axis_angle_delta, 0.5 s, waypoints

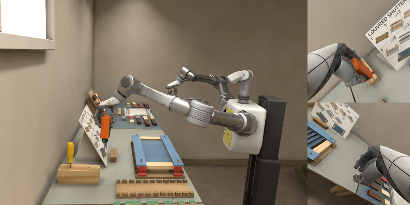R 493 -400 1136, 0 0 -100, 98 21 0, 18, tips 16 34 134, 26 68 135, 7 68 135, -11 43 71. L 791 393 1121, 1 1 -100, -100 -1 -1, 36, tips 14 -24 134, 25 -76 135, 6 -77 135, -12 -74 131. Base. Camera 484 1606 1475, 7 -98 -18, -99 -8 6

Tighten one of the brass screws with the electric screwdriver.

right position: 0.0 0.0 0.0; rotation: -0.67 -0.74 -0.06 0.1; gripper: 1.8; thumb: 0.0 0.0 0.1; index: 0.0 0.1 0.0; middle: 0.0 0.0 0.0; ring: 0.0 0.0 0.0
left position: -14.0 -7.3 1.1; rotation: -0.03 0.04 -1.00 22.8; gripper: 2.1; thumb: 0.3 -4.1 -1.6; index: -0.3 2.4 -0.8; middle: 0.0 1.2 -0.4; ring: 0.0 0.5 -0.2
base: 0.0 0.0 0.0
